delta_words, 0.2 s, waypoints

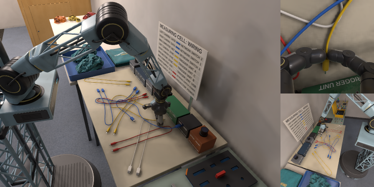R 119 904 881, -1 100 9, -14 -9 99, 0, tips 0 -14 158, 30 125 157, 0 9 161, -30 124 157. Base. Camera 909, 1 62 79, 100 -1 0

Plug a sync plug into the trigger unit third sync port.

R up 2 tipnear 1 ccw 1 close 1t500503498i500494505m500494496r500492507 B500500500
